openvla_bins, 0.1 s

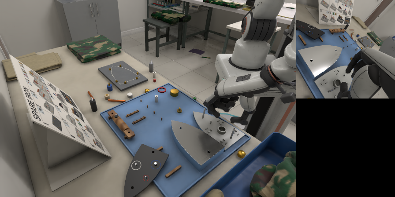R 266 73 668, 2 79 62, -86 -31 41, 18, tips 24 39 154, 24 95 157, 9 62 105, -14 57 94, -31 56 85. Base. Camera 551, -2 -79 -61

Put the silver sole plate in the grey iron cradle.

128 129 129 128 128 128 33 128 128 128 128 128 128 128 128 128 128 128 128 128 128 128 128 128 128
